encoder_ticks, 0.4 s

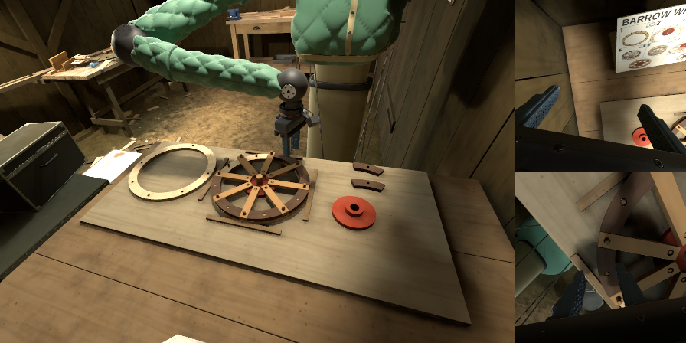R joints 71 37 -106 131 -120 80 24, 472 -56 71, 0 0 -100, 96 -27 0, 42. L joints 120 -23 128 82 66 63 119, 947 374 432, 20 2 -98, -24 -97 -7, 110. Torso joints 871. Camera 1092 140 531, -68 -36 -64, -40 91 -9
2861,2473,846,3535,682,2961,2319,42,3417,1790,3507,2976,2795,2761,3398,110,871

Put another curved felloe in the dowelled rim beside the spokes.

2855,2325,862,3487,706,3000,2362,42,3418,1790,3507,2976,2795,2761,3398,110,871
